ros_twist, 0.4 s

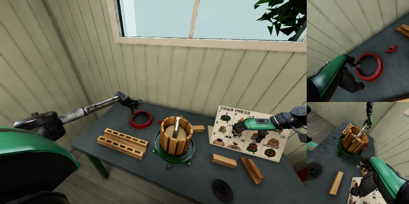R 563 -266 271, 0 0 -100, 13 99 0, 65, tips 15 6 124, 21 87 126, 4 87 126, -13 87 122, -27 89 109. L 571 397 213, 0 0 -100, -98 -19 0, 46, tips 15 -16 125, 23 -77 125, 6 -77 125, -10 -40 66, -21 -39 60. Base. Camera 85 35 737, 74 32 -59, 39 -92 0

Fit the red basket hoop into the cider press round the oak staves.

right_twist: {linear: {x: 0.000, y: 0.000, z: 0.000}, angular: {x: 0.00, y: 0.00, z: 0.00}}
right_gripper: {position: 0.065}
right_thumb: {thumb_x: 0.000, thumb_y: 0.000, thumb_z: 0.000}
right_index: {index_x: 0.000, index_y: 0.000, index_z: 0.000}
right_middle: {middle_x: 0.000, middle_y: 0.000, middle_z: 0.000}
right_ring: {ring_x: 0.000, ring_y: 0.000, ring_z: 0.000}
right_little: {little_x: 0.000, little_y: 0.000, little_z: 0.000}
left_twist: {linear: {x: 0.000, y: 0.000, z: -0.095}, angular: {x: 0.00, y: 0.00, z: 0.00}}
left_gripper: {position: 0.046}
left_thumb: {thumb_x: 0.000, thumb_y: 0.000, thumb_z: 0.000}
left_index: {index_x: 0.000, index_y: 0.000, index_z: 0.000}
left_middle: {middle_x: 0.000, middle_y: 0.000, middle_z: 0.000}
left_ring: {ring_x: 0.000, ring_y: 0.000, ring_z: 0.000}
left_little: {little_x: 0.000, little_y: 0.000, little_z: 0.000}
cmd_vel: {linear: {x: 0.000, y: 0.000}, angular: {z: 0.000}}
